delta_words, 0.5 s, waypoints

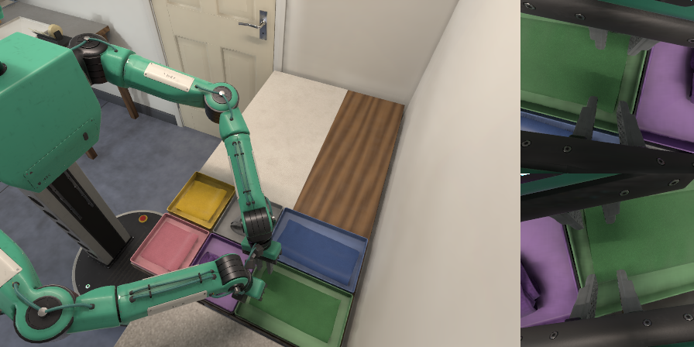R -17 940 284, 26 96 7, 88 -21 -42, 26. L 15 940 358, 12 96 -24, -89 21 41, 26. Base. Camera 1013, 0 79 61, 100 0 0

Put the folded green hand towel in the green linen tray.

R left 12 up 36 away 2 tipright 1 L left 8 up 34 away 9 tipright 1 B500500500
